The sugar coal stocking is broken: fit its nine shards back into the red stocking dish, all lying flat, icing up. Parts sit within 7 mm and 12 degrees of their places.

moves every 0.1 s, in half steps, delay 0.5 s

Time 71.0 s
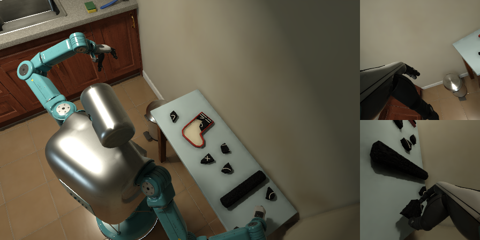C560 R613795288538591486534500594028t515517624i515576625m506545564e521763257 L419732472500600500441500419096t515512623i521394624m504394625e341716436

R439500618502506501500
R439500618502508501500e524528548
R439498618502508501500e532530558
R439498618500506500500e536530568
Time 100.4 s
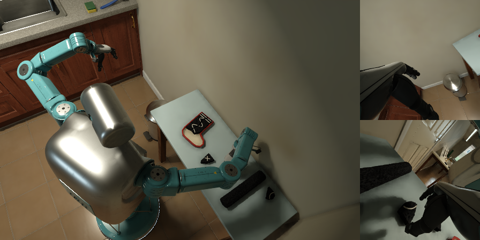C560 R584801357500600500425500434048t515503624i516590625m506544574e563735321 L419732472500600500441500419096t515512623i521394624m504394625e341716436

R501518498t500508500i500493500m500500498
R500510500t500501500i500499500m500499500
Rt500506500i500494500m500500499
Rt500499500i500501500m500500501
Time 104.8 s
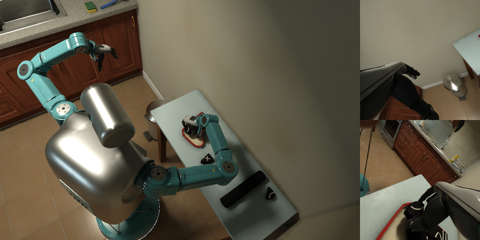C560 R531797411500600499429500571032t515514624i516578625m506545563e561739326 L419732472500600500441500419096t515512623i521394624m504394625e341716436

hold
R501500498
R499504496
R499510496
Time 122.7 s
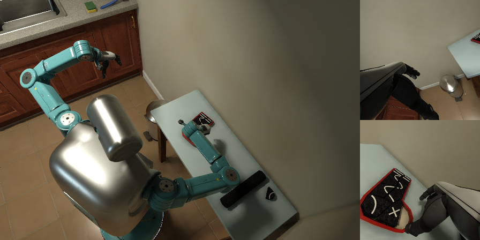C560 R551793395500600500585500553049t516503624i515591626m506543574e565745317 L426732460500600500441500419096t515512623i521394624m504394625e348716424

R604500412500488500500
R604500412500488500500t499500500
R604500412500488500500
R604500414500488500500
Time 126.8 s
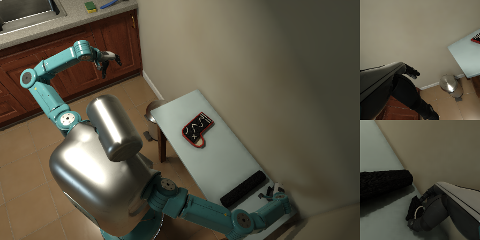C560 R639808320500600500559500581032t515514624i515579626m506544572e567733273 L426732460500600500441500419096t515512623i521394624m504394625e348716424

R500488500m500500497
R502472501
R502454501m500500497
R498442501
R487442509
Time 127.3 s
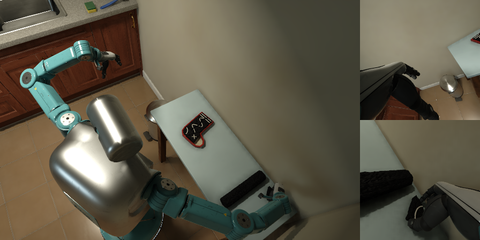C560 R639808320500600500559500581032t515515624i515579625m506544568e567733273 L426732460500600500441500419096t515512623i521394624m504394625e348716424

R474450520500502500500m500501498
R452468539500504500500
R429486558500506500500
R408496573500506500500
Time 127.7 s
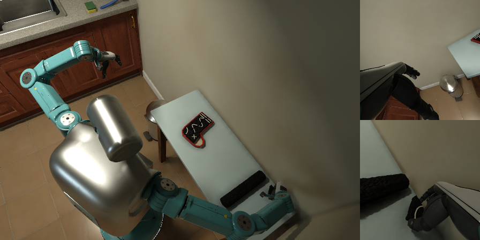C560 R640801321500600500559500581032t515515624i515579625m506544565e567731271 L426732460500600500441500419096t515512623i521394624m504394625e348716424

R397500582501506502500
R392500587501508502500
R391500589500508500500
R391500589500508500500
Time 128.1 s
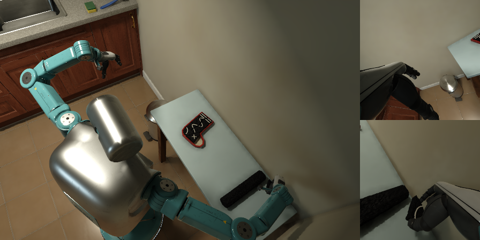C560 R632792327500600500561500579032t515515624i515579625m506545563e565725265 L426732460500600500441500419096t515512623i521394624m504394625e348716424

R391500589501508502500
R392500587501508502500e520524555
R392500587500506500500e522528572
R392500587500506500500e518538586
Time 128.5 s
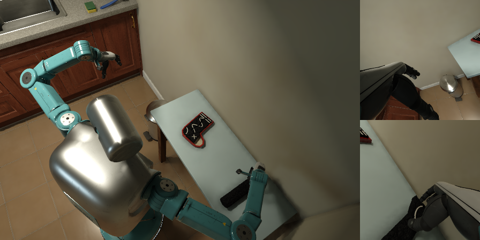C560 R610792344500600500565500576032t515515624i515579625m506545562e564723263 L426732460500600500441500419096t515512623i521394624m504394625e348716424

R392502587500508500500e515542599
R392500587500508500500e507542612
R392500585500506500500e497542619
R403506577500506500500e486538614
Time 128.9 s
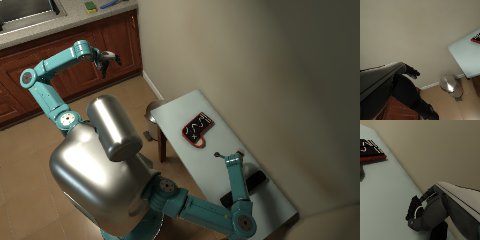C560 R587792363500600500569500573032t515515624i515579625m506545562e567728271 L426732460500600500441500419096t515512623i521394624m504394625e348716424

R416516567500506500500e479534600
R440524548
R464530528500502500500t500513498
R484524512
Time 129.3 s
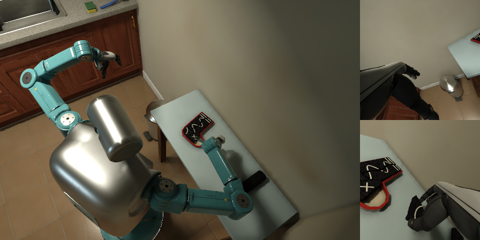C560 R564792382500600500573500569032t515515624i515579625m506545562e570737292 L426732460500600500441500419096t515512623i521394624m504394625e348716424

R495514505
R500506500
hold
hold
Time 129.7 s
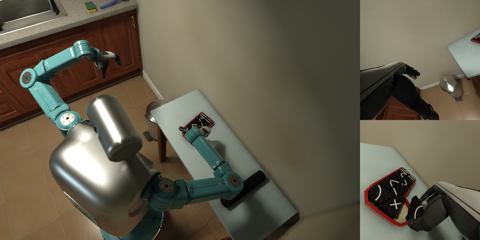C560 R548796394500600500575500566032t515515624i515579625m506545562e567744313 L426732460500600500441500419096t515512623i521394624m504394625e348716424

R500502500
hold
R500500500
hold
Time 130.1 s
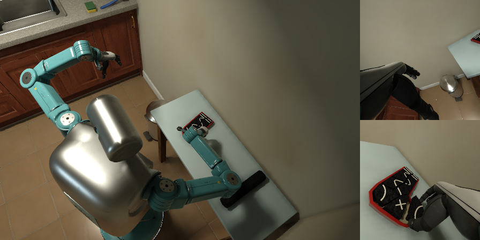C560 R547799395500600500575500566032t515515624i515579625m506545562e565746315 L426732460500600500441500419096t515512623i521394624m504394625e348716424

R500504500
R500508500
R500512500
R500512500
R498510501
R497506503
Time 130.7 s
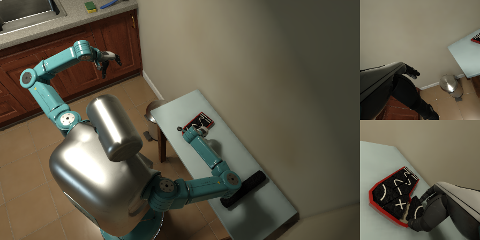C560 R547799395500600500575500566032t515515624i515579625m506545562e565746315 L426732460500600500441500419096t515512623i521394624m504394625e348716424

R497506503
R499506502
R500510500
R500512500
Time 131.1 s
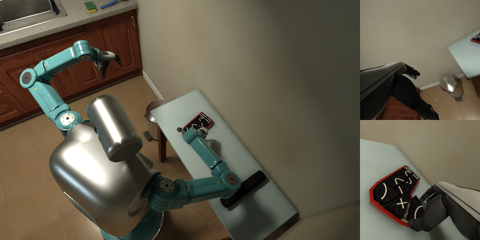C560 R547801395500600500575500566032t515515624i515579625m506545562e565747315 L426732460500600500441500419096t515512623i521394624m504394625e348716424

hold
R500504500
hold
hold
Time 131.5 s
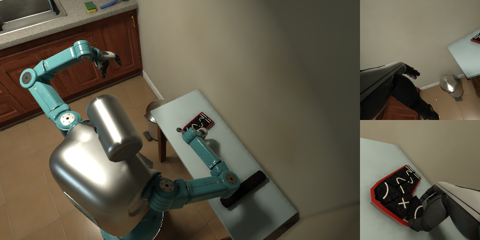C560 R547803396500600500575500566032t515515624i515579625m506545562e564748315 L426732460500600500441500419096t515512623i521394624m504394625e348716424

R500504500
R500506500
R500506500
Rt500510499i501490499
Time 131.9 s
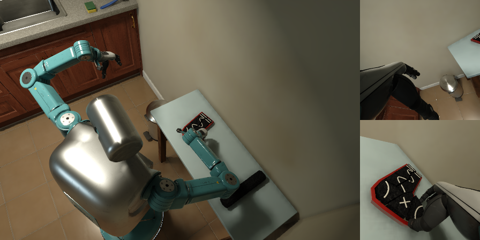C560 R547804396500600500575500566032t515515624i515579625m506545562e564749315 L426732460500600500441500419096t515512623i521394624m504394625e348716424

R500502500t500503500i500496500
Rt500499500i500501500
Rt500499500i500501500
Rt500498500i500502500
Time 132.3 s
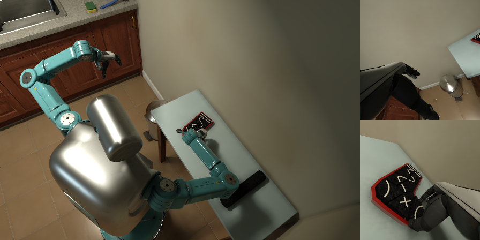C560 R547805396500600500575500566032t515515624i515579625m506545562e564749315 L426732460500600500441500419096t515512623i521394624m504394625e348716424

Rt500498500i500502500
Rt500494500i500506500m500500502
Ri500506500m500499506
Rm500498507
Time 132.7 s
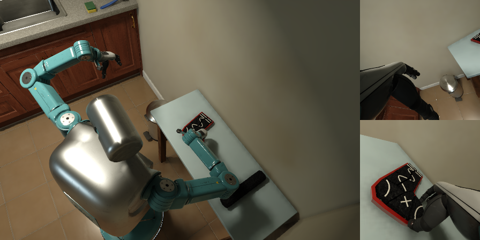C560 R547806396500600500575500566034t514513624i515580625m506545562e564750315 L426732460500600500441500419096t515512623i521394624m504394625e348716424

Rt501498500m500499507
Rm500500506
hold
Rm500500503
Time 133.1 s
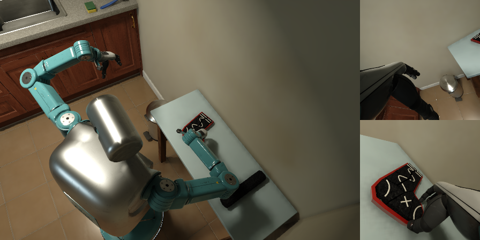C560 R547806396500600500575500566040t514510624i515584625m506545563e564750315 L426732460500600500441500419096t515512623i521394624m504394625e348716424

hold
Rm500500501
R500496500
R500484500
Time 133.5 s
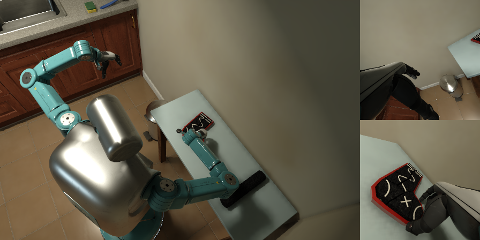C560 R547806396500600500575500566044t515507624i515587625m506543572e564750315 L426732460500600500441500419096t515512623i521394624m504394625e348716424

R500468500t499497500i500503500
R497448495t499492500i500508500e512474501
R490432489t500488500i500512500e515466500
R483422477
R474420464
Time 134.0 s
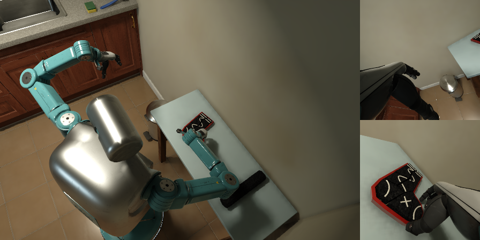C560 R547805396500600500575500566044t515506624i515587625m506543574e564750315 L426732460500600500441500419096t515512623i521394624m504394625e348716424

R467430454
R466444449
R470460457
R477474469
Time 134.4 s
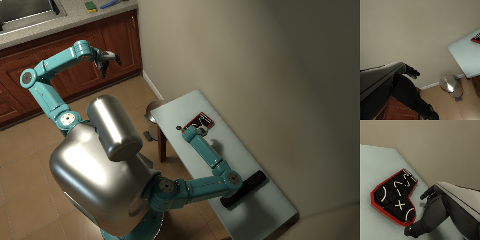C560 R545793394500600500575499566058t515497624i515598626m506543574e566745315 L426732460500600500441500419096t515512623i521394624m504394625e348716424

R488488484
hold
hold
hold
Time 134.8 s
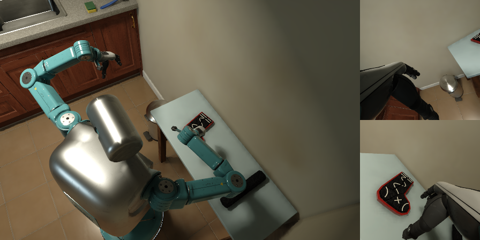C560 R539779385500600501575499566062t515494624i515600625m506543574e568740313 L426732460500600500441500419096t515512623i521394624m504394625e348716424

hold
hold
hold
hold
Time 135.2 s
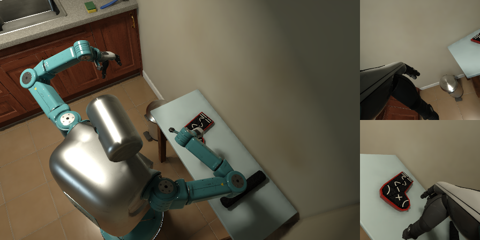C560 R536777382500600500575500566062t515494624i515600625m506543574e568739313 L426732460500600500441500419096t515512623i521394624m504394625e348716424

hold
hold
hold
hold
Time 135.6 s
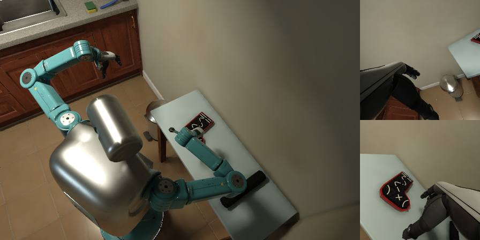C560 R536777382500600500575500566062t515494624i515600625m506543574e568739313 L426732460500600500441500419096t515512623i521394624m504394625e348716424

hold
hold
hold
hold
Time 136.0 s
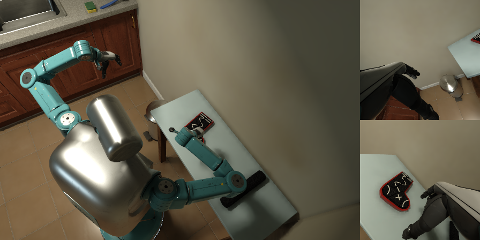C560 R536777382500600500575500566062t515494624i515600625m506543574e568739313 L426732460500600500441500419096t515512623i521394624m504394625e348716424

done
